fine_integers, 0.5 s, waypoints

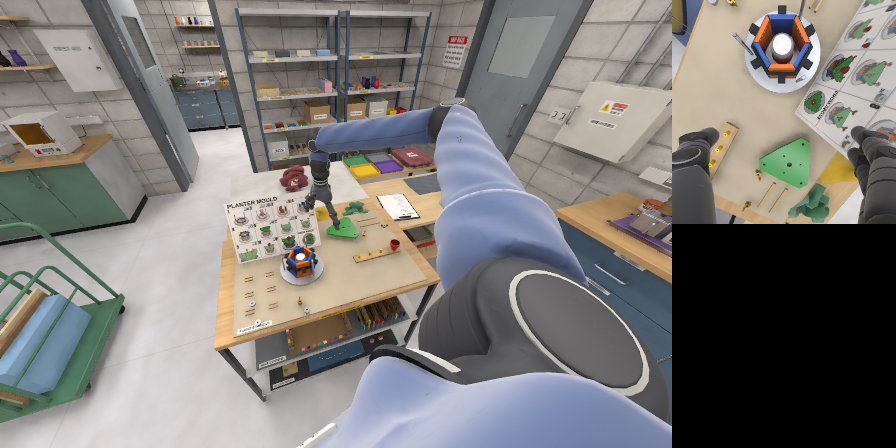R 769 -555 1092, 0 0 -100, 100 6 0, 152, tips 0 -95 173, 15 95 174, -15 96 174. Base. Camera 121 -67 1747, 57 -50 -65, -66 -75 0
76915,-55474,109222,21580,22813,31,15230,0,-9533,17341,1517,9537,17416,-1517,9622,17397,0,0,0

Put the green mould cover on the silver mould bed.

79152,-72116,109166,20910,23396,35,15230,0,-10317,16977,1517,10098,17153,-1517,10156,17134,-1,-5,-7
